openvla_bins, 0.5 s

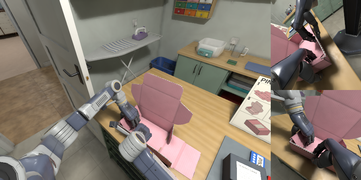R 1 231 628, -21 61 76, 58 -55 60, 7, tips 15 34 125, 21 55 125, 4 57 125, -13 54 122, -28 56 110. L -41 192 727, -7 73 68, -82 -43 38, 53, tips 15 -13 124, 21 -82 126, 4 -81 126, -13 -81 121, -28 -82 110. Base. Head 14 40. Camera 1487, 0 -76 -65

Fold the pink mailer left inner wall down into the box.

128 128 128 128 128 128 0 129 137 126 127 124 126 128 125 127 128 127 128 128 127 128 128 128 128 128 128 128 154 128 128 128 129 128 128 128 127 128 128 128 128 128 128 128 128 128 128 128 128
